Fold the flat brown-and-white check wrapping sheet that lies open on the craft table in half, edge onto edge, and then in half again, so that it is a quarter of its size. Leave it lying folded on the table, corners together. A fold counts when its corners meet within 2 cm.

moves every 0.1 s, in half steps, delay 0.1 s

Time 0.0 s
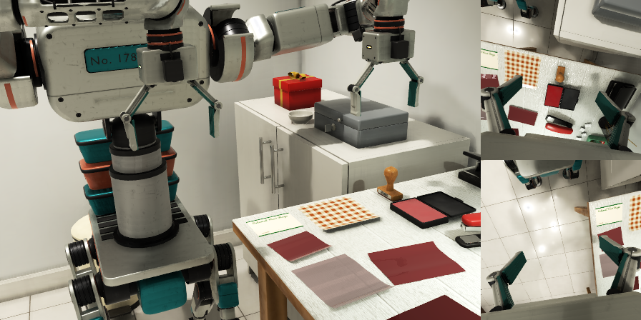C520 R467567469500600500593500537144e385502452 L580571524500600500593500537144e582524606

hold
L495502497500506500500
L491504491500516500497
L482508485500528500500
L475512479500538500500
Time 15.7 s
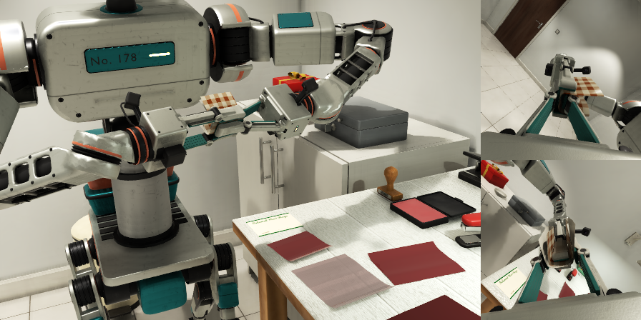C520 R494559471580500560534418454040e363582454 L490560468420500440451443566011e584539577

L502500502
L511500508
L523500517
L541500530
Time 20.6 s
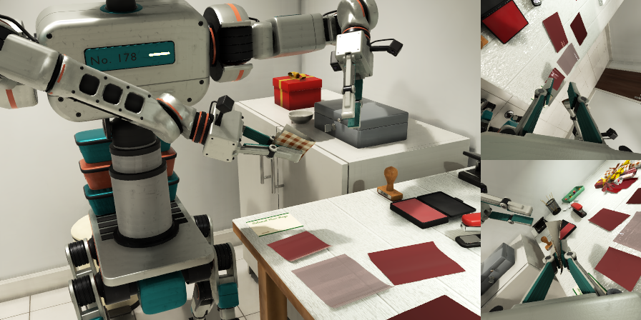C520 R525581484593535505491539408002e396516452 L557566499485574435460435435033e577534624

Re506506501 L513502506
R507504503507504505500e501516496 L509500505508494499503
R513508506516510510500 L519502507514488502500
R520512511522512513500 L528502510521484503500
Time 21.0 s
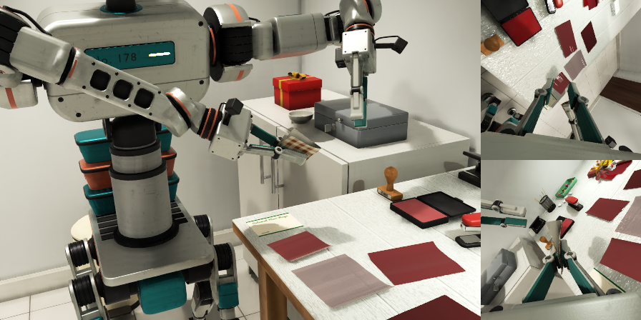C520 R527582486591540504483546413002e400514454 L561567501489579439465439428033e578534622

R518510510518510512500e522498513 L524504509516486502500
R509506505509506507500e506518499 L513502506
Re490536485
R500502500502502502500e489546483 L502500502502498500500
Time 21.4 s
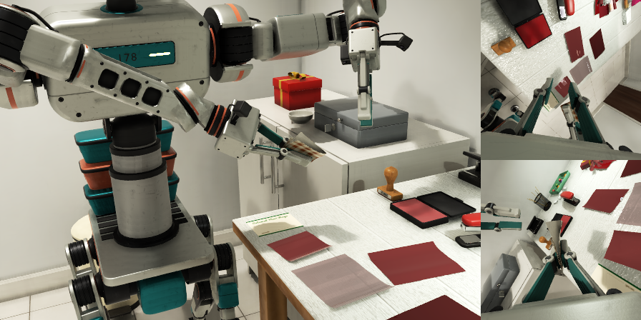C520 R530584487589546503475553419002e403514455 L564567502492584446472446421036e579533619

R509508505511506506500e506524497 L515502506508492501500
R520512511520512513500e526500514 L528504510518486501500
R520512511520512513500e527494516 L528504510518486501500
Re515508508 L517504506512490502500
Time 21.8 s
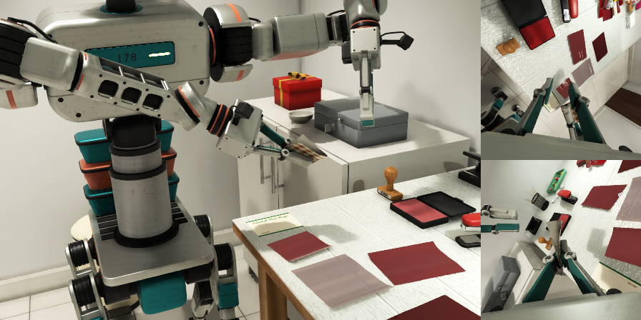C520 R531585487588548503471556422002e403519454 L566567503494586449475449418036e580533617

R505504503507504503500e501524496 L508502503
R509506505511508506500e506524499 L513502506510490501500
R517512508520514511500e522516509 L526504510518484501500
R520512509520512513500e522516511 L528502510518484501500
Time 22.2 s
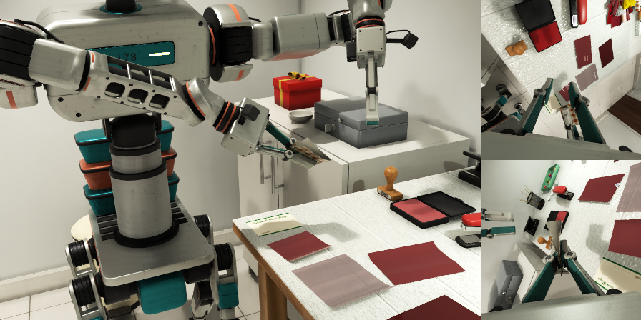C520 R532586488585552502465560428002e405521455 L569568504495589454479454413036e581533614

R513510508514508510500e510526503 L519502507
Re499538494
R507504505509506505500e501540496 L509502505508494501500
R515512508518512510500e517526508 L524504509516486502500
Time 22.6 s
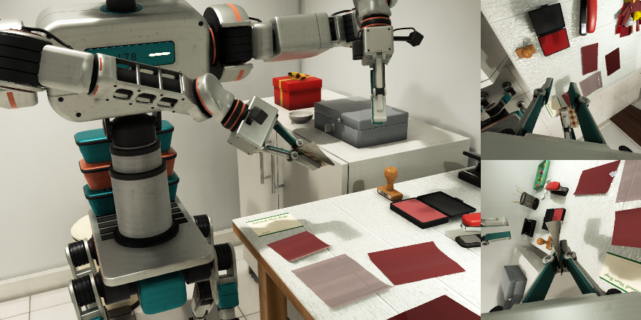C520 R535587490582557502458564435002e407525456 L572568505498592461486461409036e582533611

R520514509522514513500e524518513 L528502512518484501500
R516510510e518524510 L522502509514486502500
Re504538499
R504502501505502503500e497548496 L506500501504496499503
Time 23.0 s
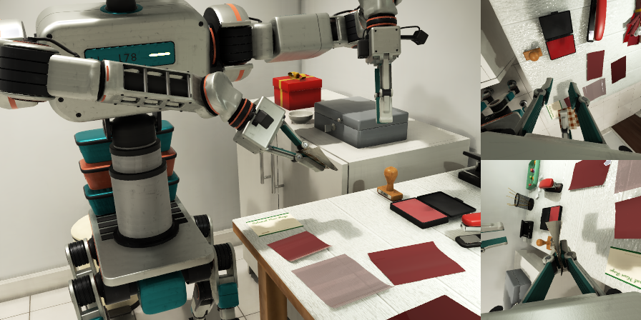C520 R537589491579561503451567444002e410529457 L576568507499595469493469405036e582533607

R511508504513508508500e509546505 L515502508512492500500
R520514509522514515500e525530517 L530504514520484501500
R529520516531520520500e541518528 L541506516529476502500
R531520518533520521500e543522532 L543506518529474504500
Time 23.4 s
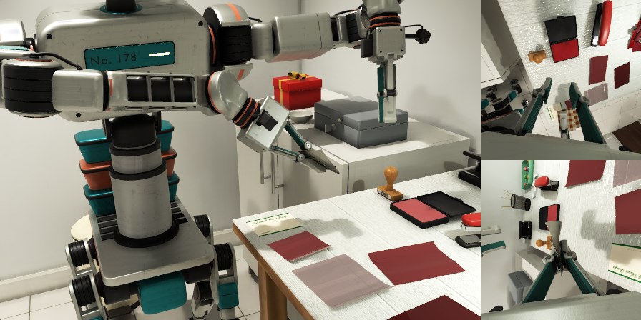C520 R539590492577564504446568450002e411536458 L578569508500597474498474403039e583533604

R522514513524514515500e530534524 L532504511523480503500
R511508508513508508500e514544514 L517500508
Re503548506
R507506503507506505500e508552511 L509500505506494499500
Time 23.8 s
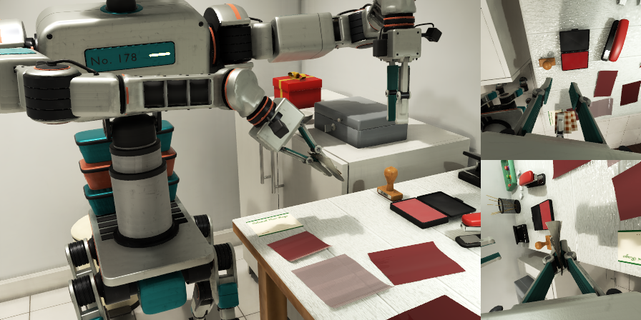C520 R543593494571570508436569465002e417540462 L584569510500599486509486401039e584532598

R515514506516512512500 L522504509514488500500
R522530511524514515500 L528504512520484501500
R522548513524516515500 L528502512521484503500
R518570510520512513500 L520502509514488502500
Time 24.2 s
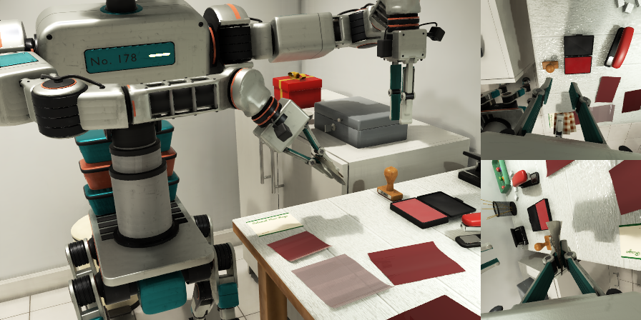C520 R544594495569572509432568472002e419547465 L586570511501600492513492401039e584532595

R511590506513508508500 L513500504508492501500
R507596503
R502588502
R500560500500500500512 L500500500
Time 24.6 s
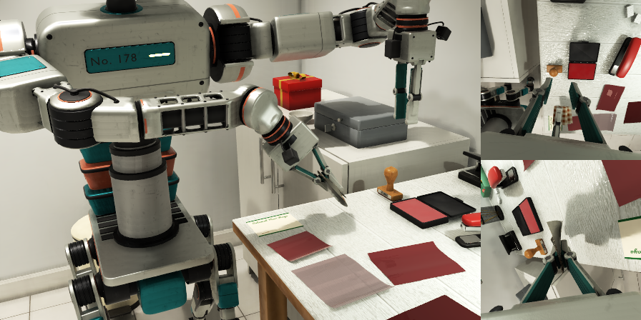C520 R547608496564576513426565484002e423555470 L589570513500600500520500402039e585531593

R498526500498500502500
R496502503499500504526
R495488505499500506500
R488486512499500506509
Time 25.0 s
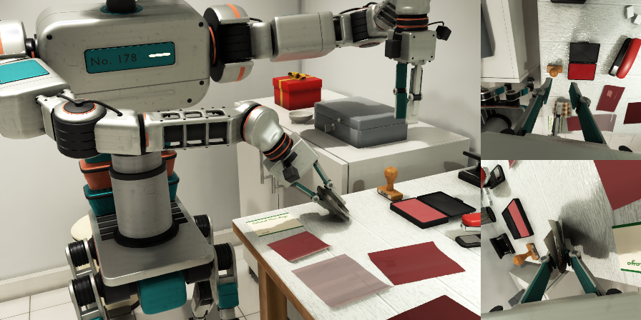C520 R547615496564576513426565484016e423558471 L589570513500600500521500402039e585531592

R479488519499500506500
R468490527499500506504
R458490532
R455486535 L489508496500500500503
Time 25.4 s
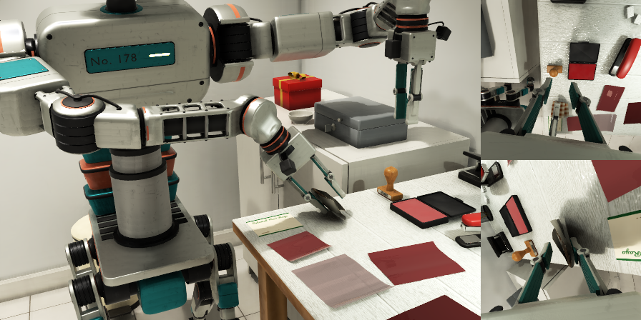C520 R544613499561578513423562483041e423556470 L589570513500600500520500402039e585531592

R450482534 L472520488
R447472526500500500500 L448536477500500500505
R443460510501500496500 L429548468
R435452495503500492500 L414558462500500500503
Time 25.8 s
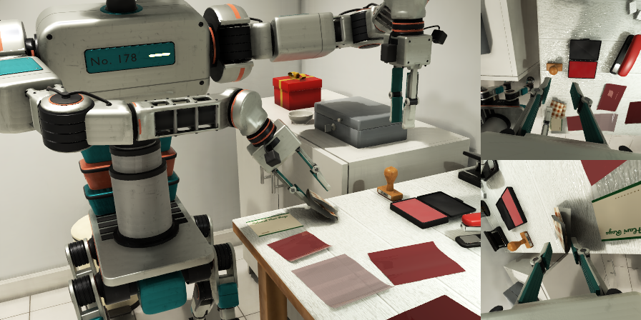C520 R536610504560579512423561483041e418554465 L586572511500600500521500402044e585532591

R423448483504500483500 L407562459
R412452477507500477495 L405562459
R403458472508500469500 L405562459e499522452
R401466472509498464491 L405562459500500502505e496522448
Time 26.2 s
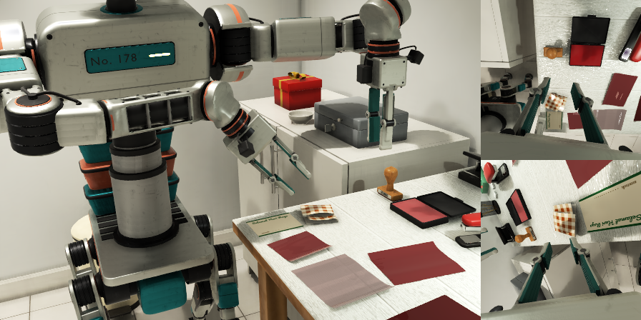C520 R524602503566574513428568485041e406553456 L572582505501600500521500402047e585535585

R401472470509498462500 L405564459
R411478475507498465500 L407562461
R428486478508500471500 L410562463
R451490485505500479500 L420554465498500500503
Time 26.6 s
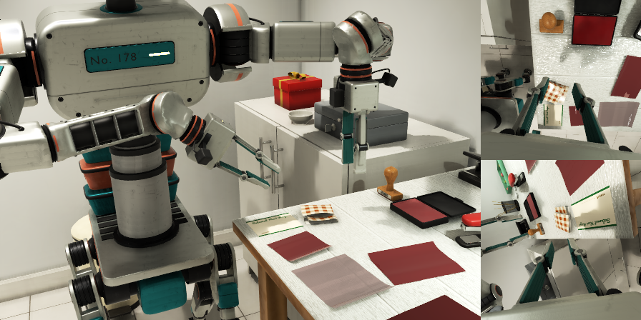C520 R510597499578560516441580487032e382562449 L558591499500600501521501402052e584539576

R473496492 L435544471
L455530480
hold
R500500500
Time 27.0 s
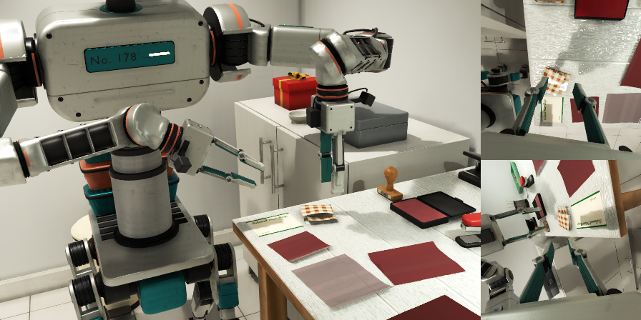C520 R502595496584551517450586489032e371568448 L546600493500600501521500402055e582544567

hold
L498500500
hold
L498502500500502500500
R500500500 L492512497502508500500
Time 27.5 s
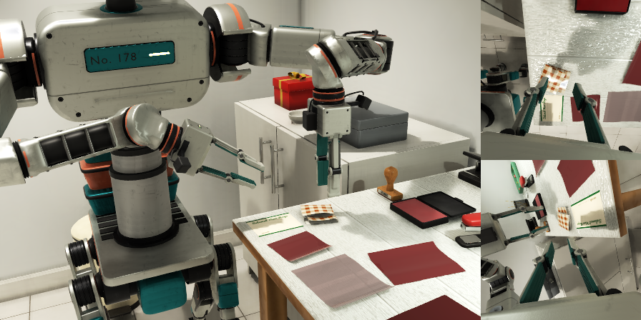C520 R502595496585550517451586489032e371568448 L543601492500600500521500402055e582545567

L483526494502516502496
L474540490504524501500
L470546490506528501500
L472542490506526501500
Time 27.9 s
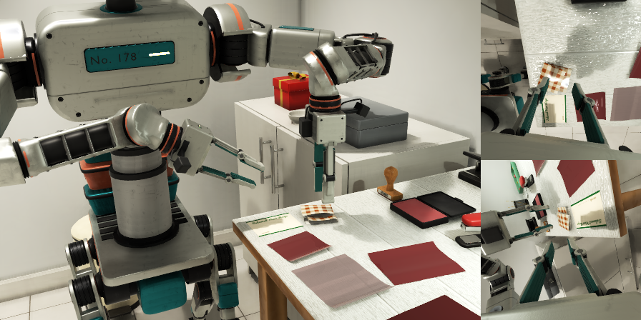C520 R502595496585550517451586489032e371568448 L541605491500600502512502401051e581546565

L476536491504522501500
L485534494
L492534497
L498530498
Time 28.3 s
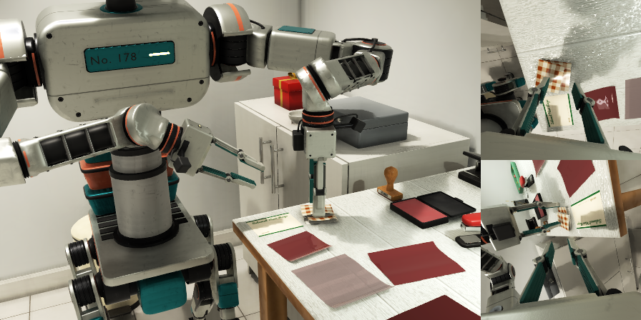C520 R502595496585550517451586489032e371568448 L537611490500600505500505400051e580549560

L500526500
L500520500
L500516500
L500510500
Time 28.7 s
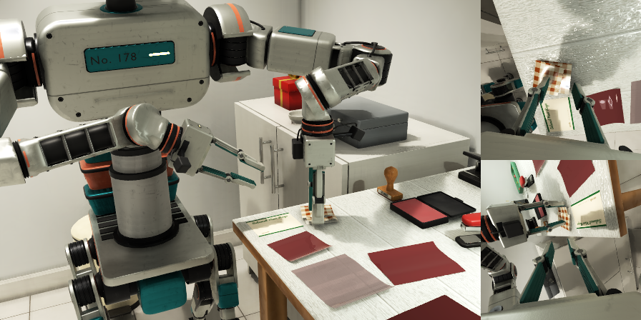C520 R502595496585550517451586489032e371568448 L537616490499600505500505400051e579551560

L500506500
hold
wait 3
L500502500
L500504500
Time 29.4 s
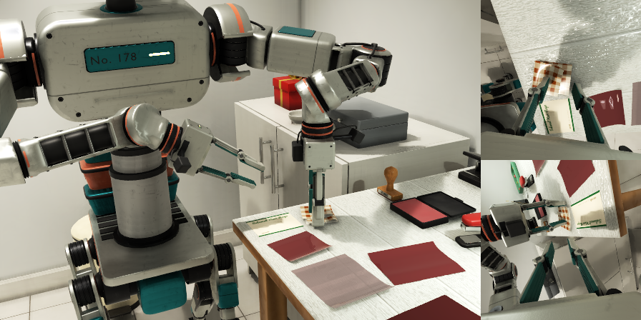C520 R502595496585550517451586489032e371568448 L537617490500600504500504400051e579552560

hold
L502504500500500500496
L502504498500498498500
L504504497500496498492
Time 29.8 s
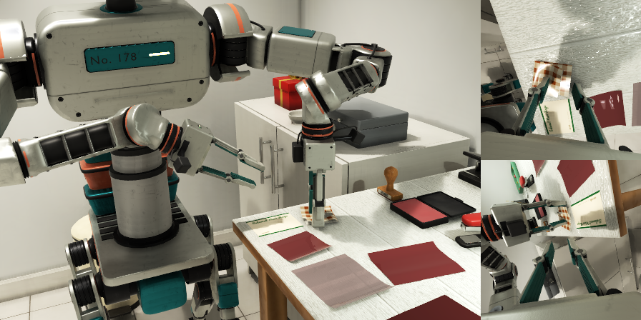C520 R502595496585550517451586489032e371568448 L537617490500600504500504400051e579552560

L504504497500492498500
L504502497500492500495
L505504495500492500500
L506502497500492500497
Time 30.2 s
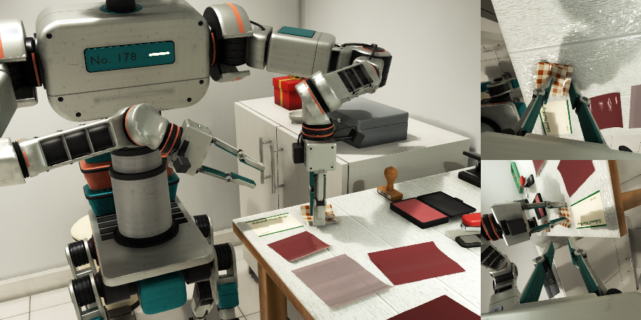C520 R502595496585550517451586489032e371568448 L537617490500600504504504400038e579552560

L505504495502492500500
L504502497502492500495
L503504495502492500500
L504502497500490500496
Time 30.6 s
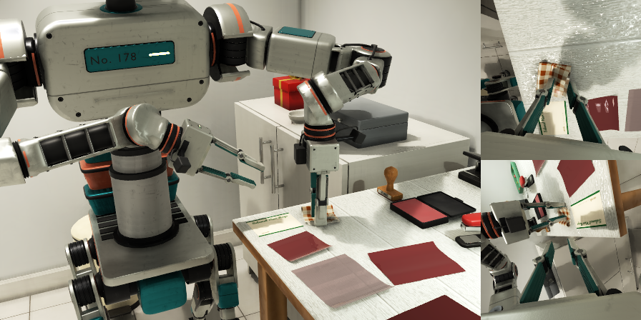C520 R502595496585550517451586489032e371568448 L538617489500600505508505400030e579552560

L503504495500490500500
L504502497
hold
hold
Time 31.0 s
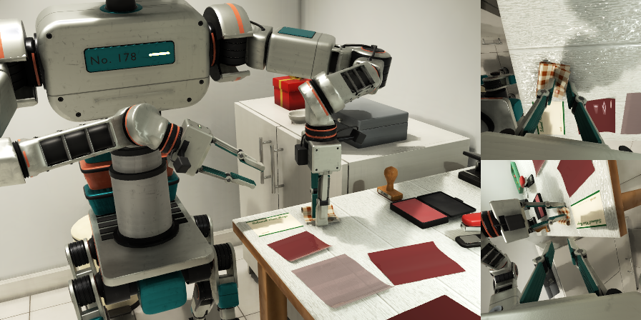C520 R502595496585550517451586489032e371568448 L539618488500600505513505401026e579553559

hold
R523510503500504500493
R548520507500510502484
R579532515500518502500 L500504500
R596536518500522502490
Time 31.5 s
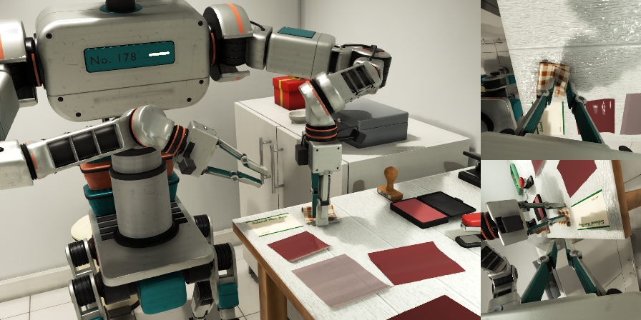C520 R506597497585551515450586491015e374569449 L539618488500600505513505401026e579553559

R606542519500526502500
R608544519500526502494
R606546517500524502500 L500502500
R599544514498520502500
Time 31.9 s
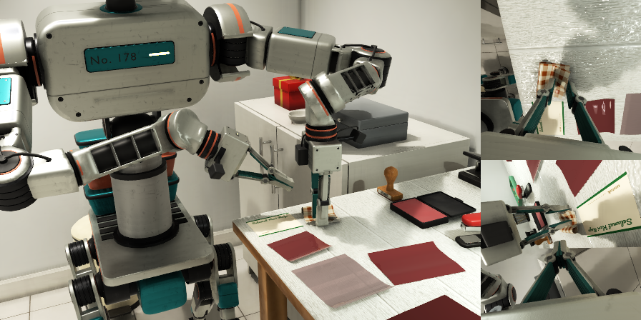C520 R523604500585552504448585498000e390578458 L539618488500600505513505401026e579553559

R584540506498514502500
R565536501
R540532498
R520530499
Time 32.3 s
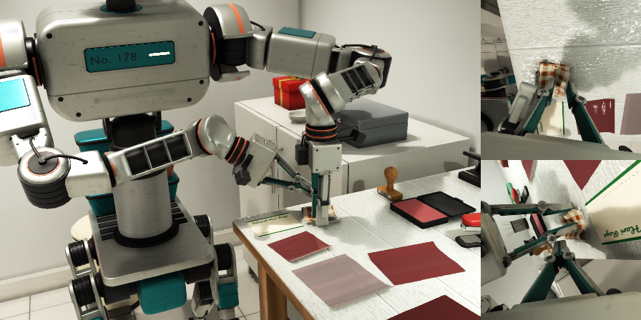C520 R537610501585553498447585502000e403582468 L539618488500600505513505401026e579553559

R506526501 L500504500
R503524504
R501522504
R501520506
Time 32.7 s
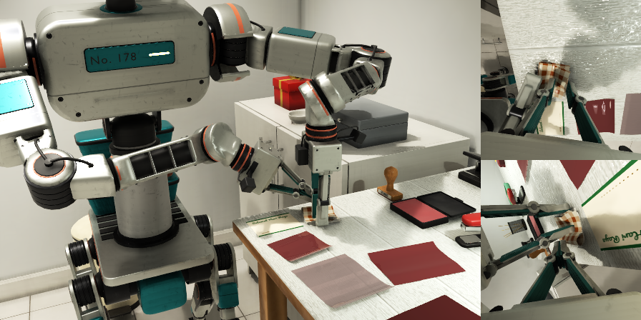C520 R538615501585553497447585502000e405584470 L539618488500600505513505401026e579553559

R499518504
R499514504
R500514500
R500510500
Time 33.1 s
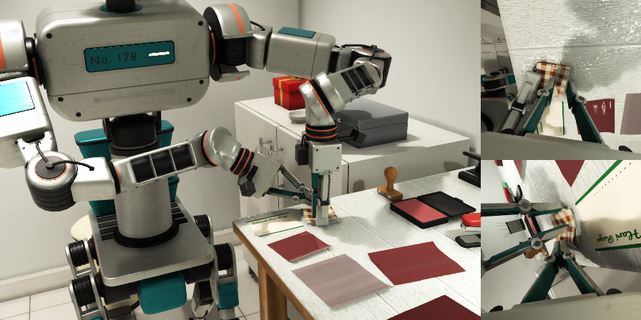C520 R538617502585553498447585502000e405585471 L539618488500600505513505401026e579553559

hold
L500502500
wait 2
L500504500
R500504498500502500500
R500506498
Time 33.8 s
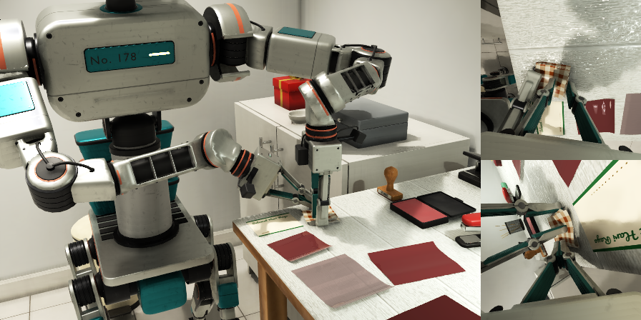C520 R538618502585553497447585502000e405586472 L539618488500600505513505401026e579553559

R500510500
R500512500
R500514500
hold
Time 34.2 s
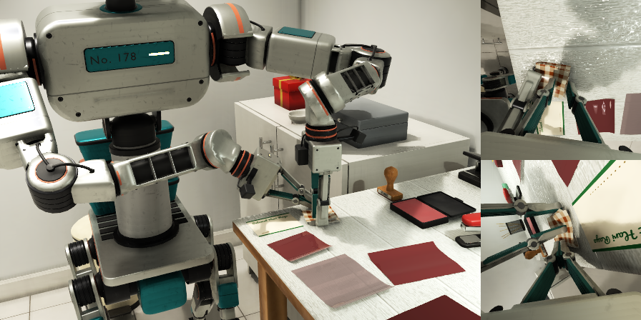C520 R538618502585552497448585502000e404587472 L539618488500600505513505401026e579553560

R500508500
R498494500
R492478499
R478460499
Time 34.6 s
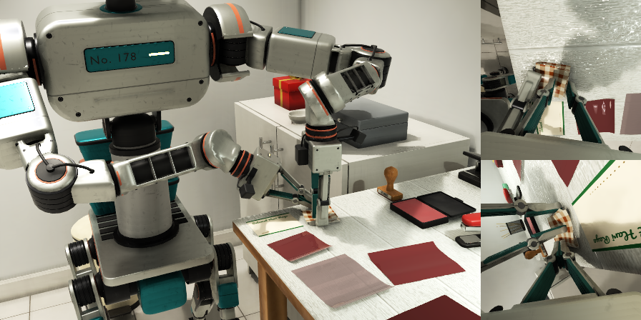C520 R538618502585553497448585502000e404587472 L539618488500600505513505401026e579553560

R462442500500500502510 L500502500
R443432498501500504509 L500496500
R429428496501500506520 L500488500502500500503
R418426494501500508500 L500478500
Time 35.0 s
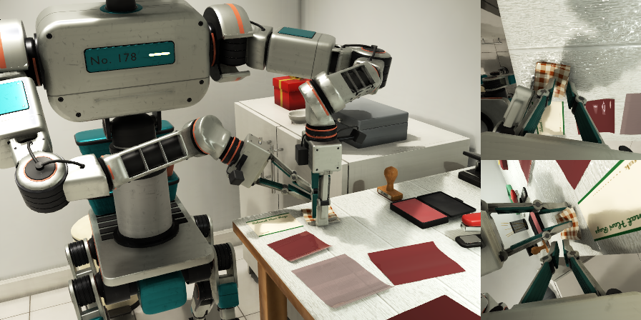C520 R533610502584553497447585502010e402585468 L539618488500600505513505401026e579553559

R412428493501500510525 L500470502500500500505
R410428491500500512500 L505466507
R408432493500500514513 L510464515498498500504
R410434491500500514500 L513462518496498501500
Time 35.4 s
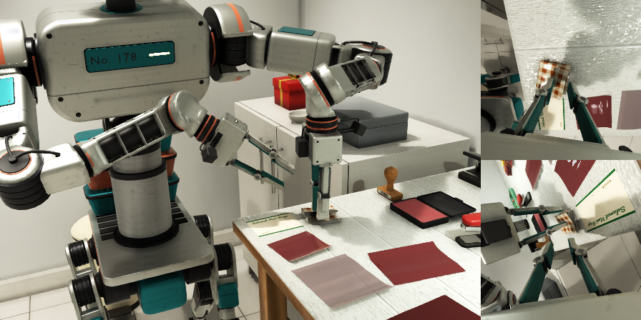C520 R517597501581558496442582503038e395579461 L539613489500600505513505401034e579551560

R418440492500500512506 L516464524496498501504
R432450494501500510500 L518468526496498501500
R451464497501500508500 L518472526496498501500
R471480498 L516478524
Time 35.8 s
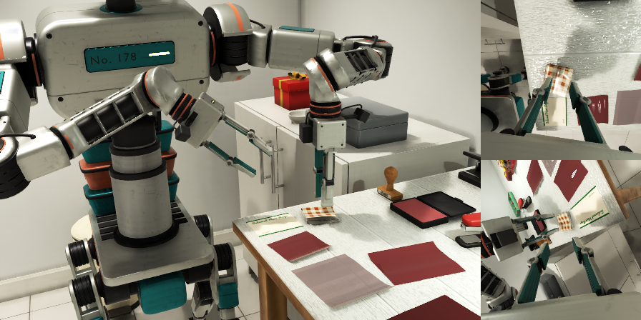C520 R504588500578563496437578503050e389570454 L542607493499600502514502401039e581548565

L513484518498500498500
hold
hold
L502500500500500500500
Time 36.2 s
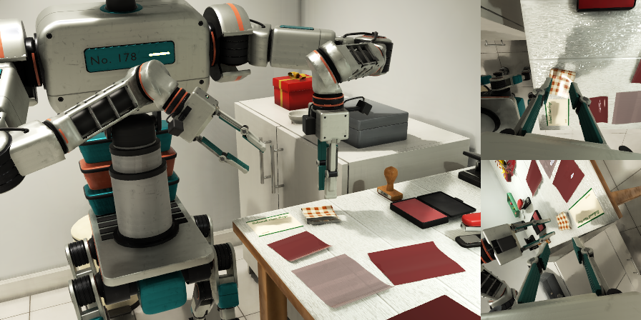C520 R502586499577564497436577503050e387567452 L543604495500600501514501401039e582546569

R500500500 L500500500
hold
L500502500500500500504
L504512499
L508524499498500500507
L512538500
L512546500
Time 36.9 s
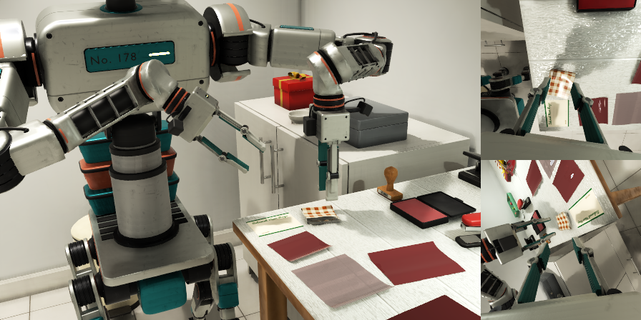C520 R502586499577564497436577503050e387567452 L544606495500600500514500401046e583547570

L508546501
L504542499
L502536500
L500530500
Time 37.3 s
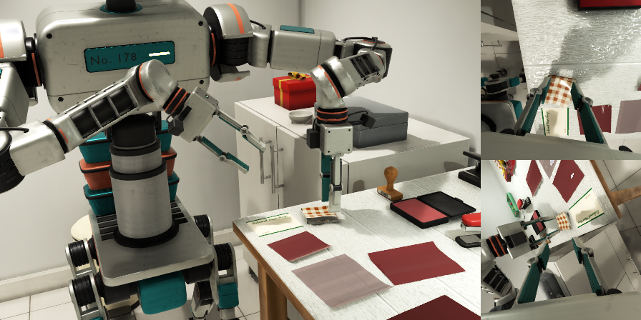C520 R502586499577564497436577503050e387567452 L546613495500600500514500401046e582550571

L500526500
L500522500
L500518500
L500516500
